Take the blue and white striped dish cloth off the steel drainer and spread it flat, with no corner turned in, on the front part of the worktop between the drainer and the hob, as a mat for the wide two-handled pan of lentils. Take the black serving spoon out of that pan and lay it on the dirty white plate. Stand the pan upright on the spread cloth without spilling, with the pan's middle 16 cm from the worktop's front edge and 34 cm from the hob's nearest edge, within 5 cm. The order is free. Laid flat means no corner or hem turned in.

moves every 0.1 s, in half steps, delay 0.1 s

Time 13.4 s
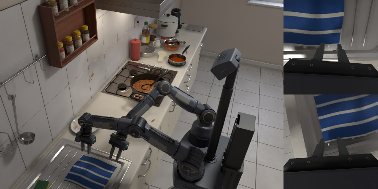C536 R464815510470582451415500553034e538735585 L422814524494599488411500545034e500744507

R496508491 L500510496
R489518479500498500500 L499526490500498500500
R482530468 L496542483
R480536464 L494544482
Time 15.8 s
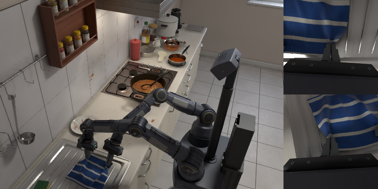C536 R456820505470582451414499551002e532745578 L425821520494599487410500544002e501742505

R502486504
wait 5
R503498502
hold
R503498502
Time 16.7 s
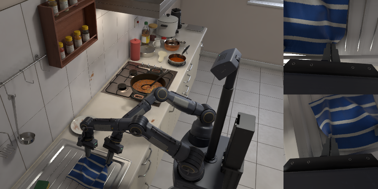C536 R457818506471582451414500552002e533743579 L425819520494599487410500544002e502740505

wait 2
R510496511 L512496512
R519496526 L519494526503500499500
R535492550 L537490551
R548492570 L548492570506500499500
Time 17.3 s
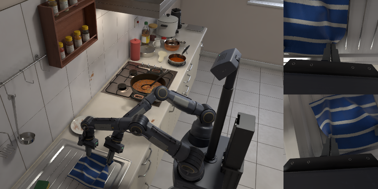C536 R459817509470582451414500552002e535739584 L427818523494599488410500544002e503738507

R557494582 L559494583505500496500
R560498589 L562498590507500497500
R560500589 L564500591507500497500
R563500588 L564500591507500497500
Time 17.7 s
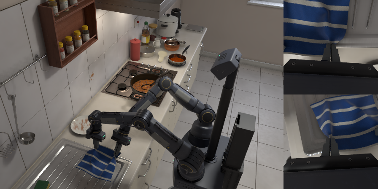C536 R469817524470582451414500552002e541733596 L437818538496600491410500544002e508734512

R565500589 L564500591507500497500
R563500588 L564500591507502497500
R560500589 L564502591
R560502589500502500500 L564502591505500496500
